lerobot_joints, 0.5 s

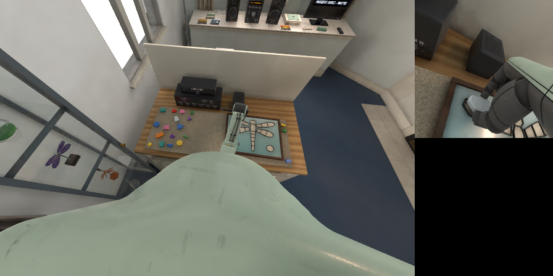R joints 12 23 75 -5 -61 8, 726 -134 58, 0 0 -100, 94 -33 0, 16, tips 20 32 148, 20 79 149, 8 54 75, -14 51 68. Torso joints 705. Camera 94 8 886, 47 5 -88, 12 -99 0
{"j1.pos": 12.1, "j2.pos": 22.8, "j3.pos": 74.8, "j4.pos": -4.8, "j5.pos": -61.2, "j6.pos": 8.1, "grip.pos": 14, "thumb_x.pos": 19.7, "thumb_y.pos": 32.2, "thumb_z.pos": 148.2, "index_x.pos": 20.3, "index_y.pos": 79.4, "index_z.pos": 149.4, "middle_x.pos": 8.1, "middle_y.pos": 54.4, "middle_z.pos": 75.4, "ring_x.pos": -13.6, "ring_y.pos": 51.3, "ring_z.pos": 67.6, "t1.pos": 705.0}

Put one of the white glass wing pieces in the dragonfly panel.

{"j1.pos": 12.3, "j2.pos": 22.7, "j3.pos": 72.8, "j4.pos": -4.4, "j5.pos": -59.0, "j6.pos": 7.4, "grip.pos": 0, "thumb_x.pos": 20.6, "thumb_y.pos": 40.7, "thumb_z.pos": 146.4, "index_x.pos": 21.4, "index_y.pos": 71.5, "index_z.pos": 147.5, "middle_x.pos": 8.1, "middle_y.pos": 53.5, "middle_z.pos": 76.0, "ring_x.pos": -13.5, "ring_y.pos": 50.5, "ring_z.pos": 68.1, "t1.pos": 705.0}
